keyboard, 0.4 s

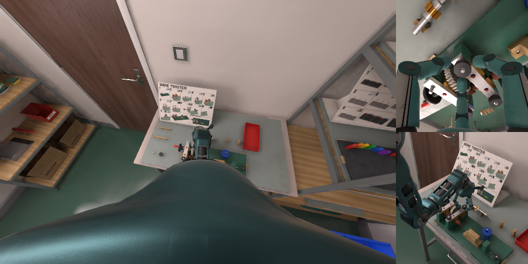R 12 787 365, 0 100 -1, 16 -1 -99, 39, tips 0 -28 152, 24 14 152, -24 14 152. Base. Camera 912, 0 87 50, 100 0 0

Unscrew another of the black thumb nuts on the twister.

> f1 s1 x1
